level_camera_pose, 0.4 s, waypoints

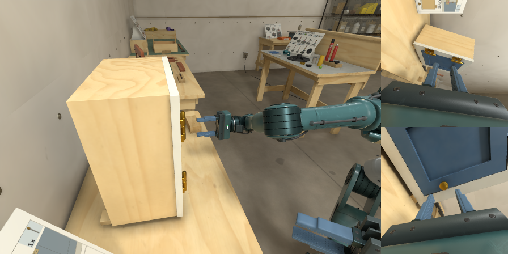R 37 408 647, -99 1 -17, -3 -99 11, 52. L 194 326 190, -86 10 51, -11 -99 1, 30. Base. Camera 570, 0 53 85, 100 0 0
R509602412401501483497401511052 L549582298414510551489401501030 B500500500

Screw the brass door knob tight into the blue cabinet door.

done
